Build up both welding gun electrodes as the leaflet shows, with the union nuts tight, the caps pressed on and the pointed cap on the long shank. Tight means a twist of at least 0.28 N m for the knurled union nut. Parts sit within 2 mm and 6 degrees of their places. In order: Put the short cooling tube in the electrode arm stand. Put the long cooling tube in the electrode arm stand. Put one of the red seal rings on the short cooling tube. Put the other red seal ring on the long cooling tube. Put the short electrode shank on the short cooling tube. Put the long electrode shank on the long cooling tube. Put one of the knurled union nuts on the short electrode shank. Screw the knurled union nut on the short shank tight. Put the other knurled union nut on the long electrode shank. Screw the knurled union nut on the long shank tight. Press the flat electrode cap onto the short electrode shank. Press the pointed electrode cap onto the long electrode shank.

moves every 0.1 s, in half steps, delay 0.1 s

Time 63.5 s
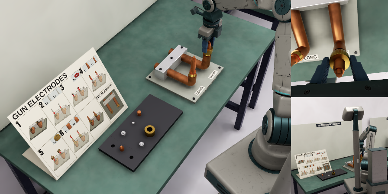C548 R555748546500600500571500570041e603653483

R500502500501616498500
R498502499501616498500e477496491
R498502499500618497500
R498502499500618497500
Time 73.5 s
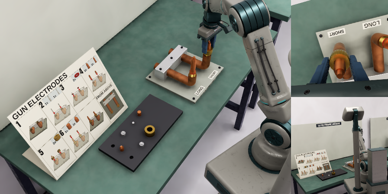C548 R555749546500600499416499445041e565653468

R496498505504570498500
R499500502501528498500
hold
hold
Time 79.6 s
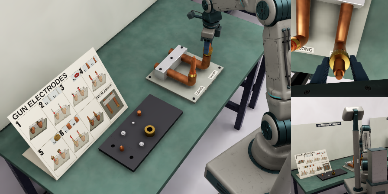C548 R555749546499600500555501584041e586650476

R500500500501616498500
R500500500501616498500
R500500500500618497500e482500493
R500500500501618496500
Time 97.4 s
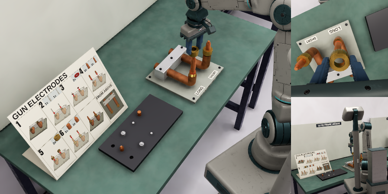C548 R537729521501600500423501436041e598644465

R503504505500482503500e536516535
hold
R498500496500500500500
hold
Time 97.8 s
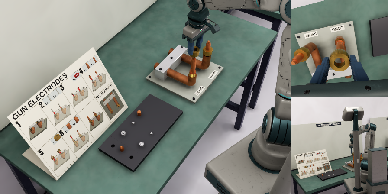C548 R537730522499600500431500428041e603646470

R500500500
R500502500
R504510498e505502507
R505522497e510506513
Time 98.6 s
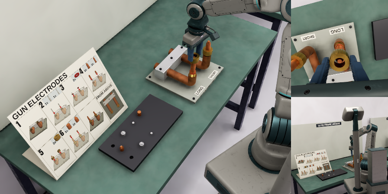C548 R538739521500600500430500428041e605648474

R498556499e500518528
R498554499e495516525
R501548498
R501540498
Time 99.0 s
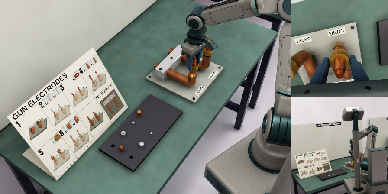C548 R538751521500600500430500429041e606652481

R500528500
R500518500
hold
hold
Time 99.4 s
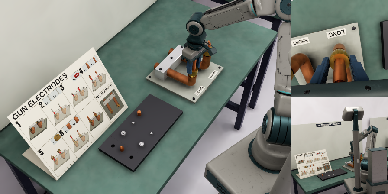C548 R538756521500600500430500429041e605654484

R500506500501546498500
R500506500501592498500
R499506502500616497500
R499506502500618497500
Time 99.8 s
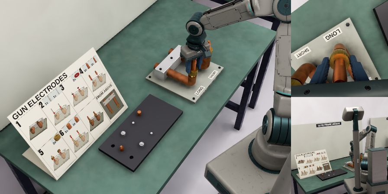C548 R538756521500600500407500462041e602653482

R499506502501618498500
R500506503501618498500
R500504503501618498500
R500504503501618498500
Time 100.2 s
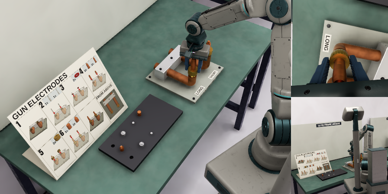C548 R537756521500600500410500543041e596649476

R500504503500618497500
R500504503500618497500
R499504502501618498500
R499504502501620498500
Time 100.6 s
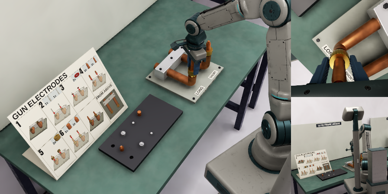C548 R537756521500600500481500598041e589647471

R499504502500620500500
R499504502500618500500
R500504500501618498500
R500502500501618498500
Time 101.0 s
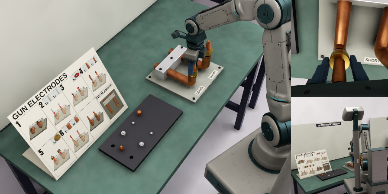C548 R537756522500600500561501579041e584647468

R500502500501618498500e485498490
R500502500501618498500
R500502500501618498500
R500502500501618498500
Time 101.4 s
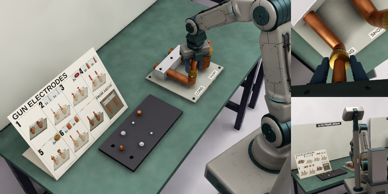C548 R537756522499600500598501518041e582646467

R500502500501618498500
R499502502501618498500
R497502500500618497500
R497500500500618497500
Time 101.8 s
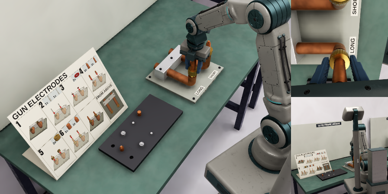C548 R538756522499600500580501439041e578646464

R497500500501618498500
R497500500501618498500
R497500500501618498500
R496500502503618500500
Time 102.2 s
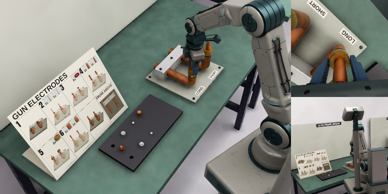C548 R538756521501600500508500400041e574646461

R497500503503618500500e486502491
R497500503504614501500
R497498503504592501500
R497498503503566500500
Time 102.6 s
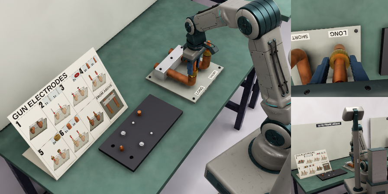C548 R538756521500600499429499429041e570647458

R497498503503552500500e479504488
R497500503501548498500e454510471
R499498504503544497511e434518460
R499498504504528498500e449514467
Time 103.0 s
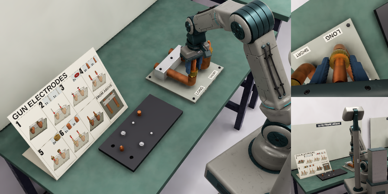C548 R537756521500600499411499454041e565647456

hold
hold
R500500500
hold
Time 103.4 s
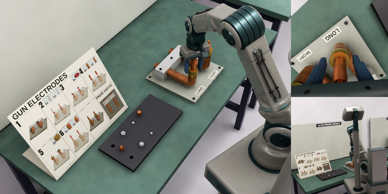C548 R537756522500600500407500462052e559649452

hold
hold
R500500500498454499500e498502499
R500500500497406500500
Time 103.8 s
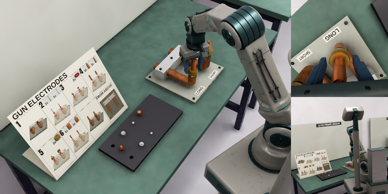C548 R537756522500600500412500452052e559649452

R500500500497384500500
R502500501499384502500
R500500500499384502500
R500500500499384502500
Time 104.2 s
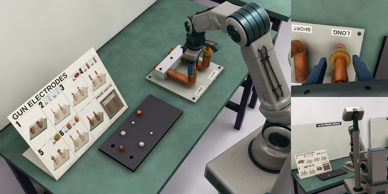C548 R537756522500600500466500406052e563648454

R500500500499384502500
R500500500500384500500
R500500500498382499500
R500500500497382500500
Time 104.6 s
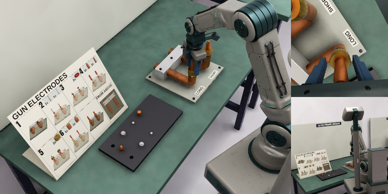C548 R537756522500600500556500417052e569647458

R500500500497384500500
R500500500499384502500
R500500500499384502500
R500500500499384502500
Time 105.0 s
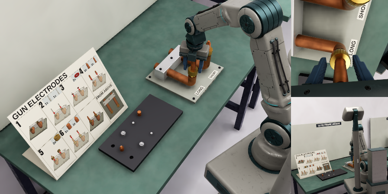C548 R537756522500600500599500487052e573646461

R500500500500384500500
R501500498500384500500
R500500500498384499500
R500500500497384500500
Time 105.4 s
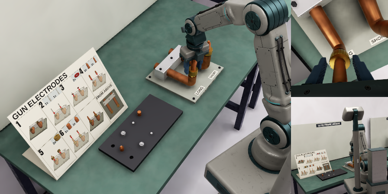C548 R537756522500600500577500564052e577646463

R500500500499382502500
R500500500499382502500
R500500500500384500500
R500500500500384500500
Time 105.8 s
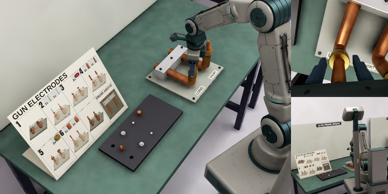C548 R537756522500600500513500599052e580646465

R501500498499384502500
R501500498497384500500
R500500500500384500500
R500500500500384500500
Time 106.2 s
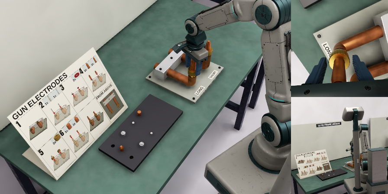C548 R537756522500600500428500570052e585647469

R503500500499384502500
R503500500499384502500
R501500498499382502500
R501500498500382500500
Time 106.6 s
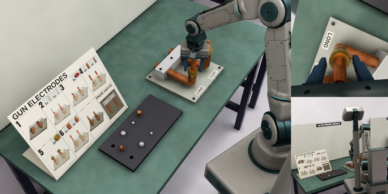C548 R538756522500600500400500504052e588647471

R500500500500384500500
R501500498499392502500e532510527
R501500498499430502500
R502500501500472500500
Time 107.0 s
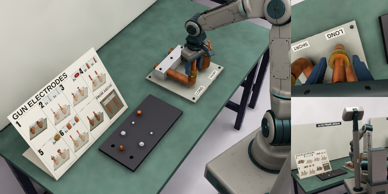C548 R538756521500600500429500430052e595649476

hold
R498500499500500500460
R502500501499502502460
R500500500500502500460
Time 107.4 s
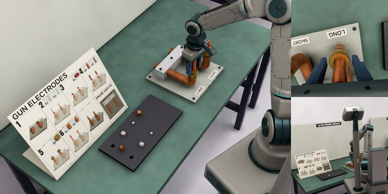C548 R538756521500600500431500428041e595649476

R500500500500500500490
R500500500500500500490
R500500500500500500490
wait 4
R500500500500546500500e506504505
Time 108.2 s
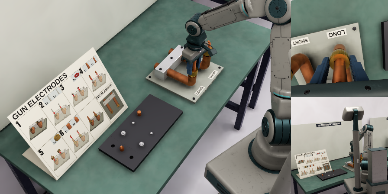C548 R538756521500600500430500428041e595649476

R499500502500594500500
R499500502500616500500
R499500502501616498500
R500500503501616498500
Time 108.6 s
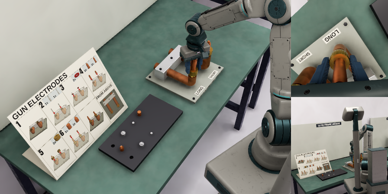C548 R538756521500600500402500483041e592648474

R500500503501618498500
R500500503501618498500
R500500503501618498500
R500500503500616497500
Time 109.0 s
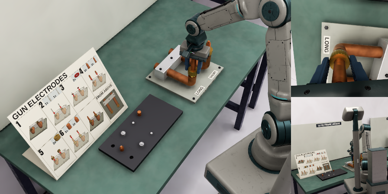C548 R537756521499600500421499562041e588647470

R500500503500616497500
R500500503500616497500
R500500503500618497500
R502500501501618498500
